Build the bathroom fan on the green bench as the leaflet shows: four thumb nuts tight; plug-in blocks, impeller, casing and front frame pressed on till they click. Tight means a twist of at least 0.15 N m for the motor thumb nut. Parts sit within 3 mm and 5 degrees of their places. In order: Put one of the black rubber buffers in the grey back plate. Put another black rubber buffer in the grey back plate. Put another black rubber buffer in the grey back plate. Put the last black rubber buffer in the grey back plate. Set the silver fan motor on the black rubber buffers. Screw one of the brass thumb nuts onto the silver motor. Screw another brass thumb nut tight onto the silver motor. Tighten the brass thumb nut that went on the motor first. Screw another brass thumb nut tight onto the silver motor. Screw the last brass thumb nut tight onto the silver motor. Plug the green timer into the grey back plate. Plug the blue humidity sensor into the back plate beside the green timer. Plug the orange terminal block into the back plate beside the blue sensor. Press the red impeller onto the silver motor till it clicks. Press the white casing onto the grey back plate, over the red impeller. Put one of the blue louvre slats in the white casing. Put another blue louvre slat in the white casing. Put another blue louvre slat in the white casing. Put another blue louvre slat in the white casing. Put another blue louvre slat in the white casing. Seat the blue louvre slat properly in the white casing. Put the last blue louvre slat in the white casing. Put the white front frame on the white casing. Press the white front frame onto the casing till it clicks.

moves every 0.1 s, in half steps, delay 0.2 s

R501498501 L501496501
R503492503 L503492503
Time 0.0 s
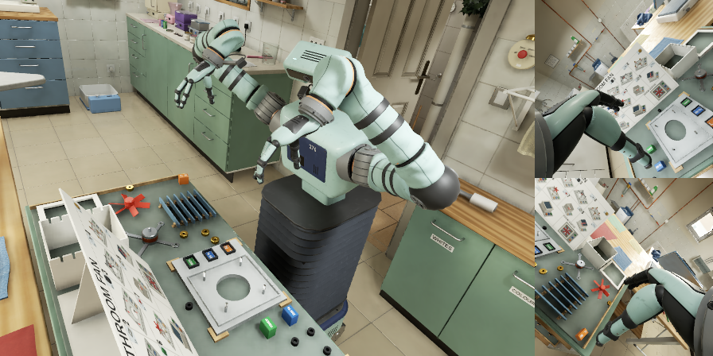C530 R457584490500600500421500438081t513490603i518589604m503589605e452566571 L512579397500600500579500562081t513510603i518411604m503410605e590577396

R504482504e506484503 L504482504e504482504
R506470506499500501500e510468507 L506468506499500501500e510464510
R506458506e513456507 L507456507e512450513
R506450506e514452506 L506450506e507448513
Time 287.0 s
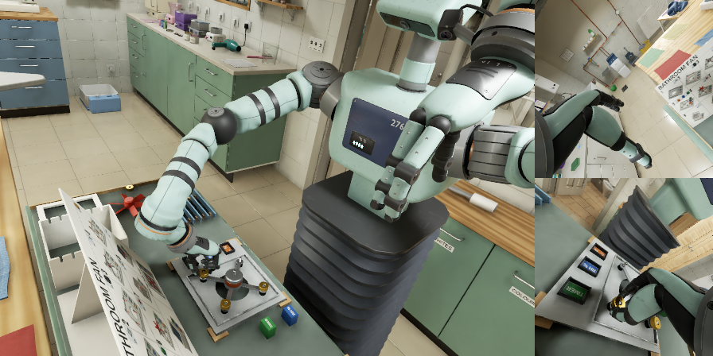C530 R480650396499600500597501525007t513525604i513553605m505537561e477582453 L533534316500600499576501565081t513510603i518411604m503410605e616525329

R497496501498582499500e474496574
R497496501498576499500t504536479i507464478m500500497
R497496503498568499500t503533483i506467482
R497496503497562501500t502529486i505471485m500500498
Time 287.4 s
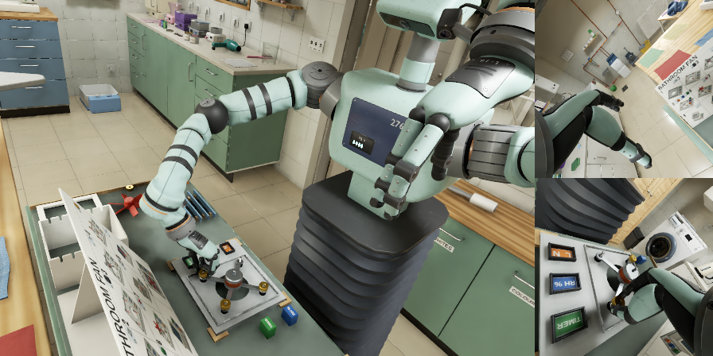C530 R479650396499600501593501462005t514527604i513553605m506537557e471583469 L533534316500600499576501565081t513510603i518411604m503410605e616525329

R497496503497560501500t502526488i504473487m500500498
R497496503498560499500t502523490i504476489m500500498e489474530
R496496505500560500500t501521492i503477491m500501498
R494496504499558502500t501520492i503478491
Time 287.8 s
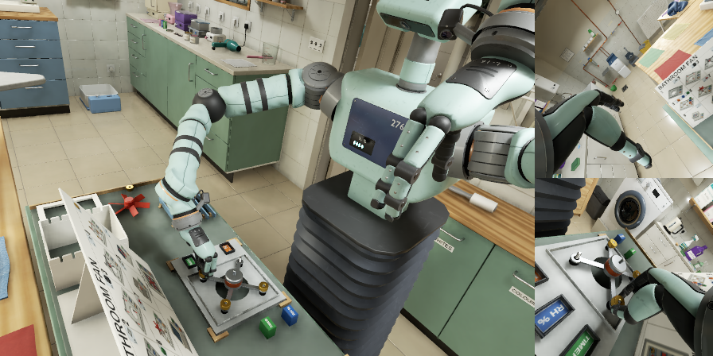C530 R479650396499600500564501423006t514527604i514554605m506537555e468580480 L533534316500600499576501565081t513510603i518411604m503410605e616525329

R496498505499558502500
R498498505500558500500t500519493
R499498506500558500500t502525489i500470485
R499498506499558502500t505533482i500464478
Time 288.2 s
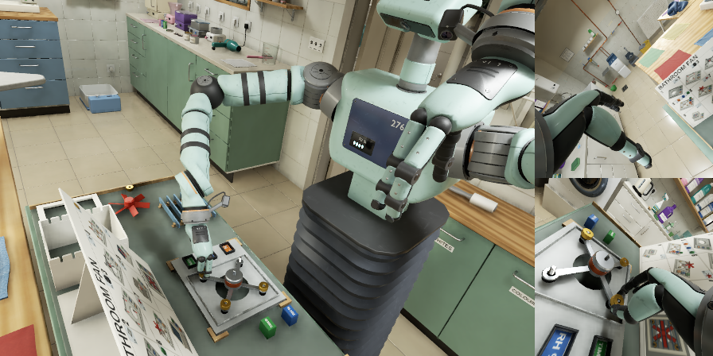C530 R479650396499600501524501403006t514528604i518554606m506538553e466572483 L533534316500600499576501565081t513510603i518411604m503410605e616525329

R498496505499560502500t507534481i502463476
R495496507499560502500t507532483i505465480
R495498507499562502500t506529485i505468482
R497496507499566502500t504526487i505471485
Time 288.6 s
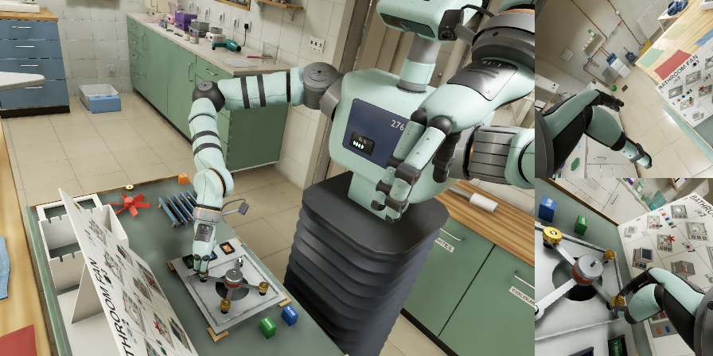C530 R480650396500600501481501402005t512528604i515554605m506538553e467579486 L533534315500600500576501565081t513510603i518411604m503410605e616525329

R499496508499572502500t501523490i505474488
R499496506501578503500t498520492i505476490
R500496504501584503500t496519493i504477491
R501496503501582503500t495518493i504479491
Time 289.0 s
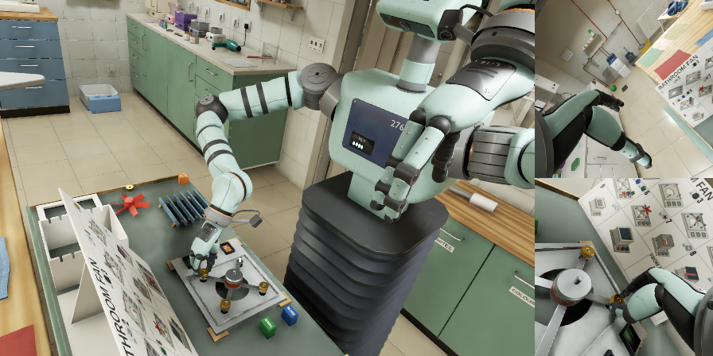C530 R479650397501600500436500423005t518528604i513554605m506538553e470588484 L533534315500600499576501565081t513510603i518411604m503410605e616525329

R501496503501552503500t495518493i503480492
Rt497518493i502481492
Rt499519493i504479492
Rt499520492i504479491
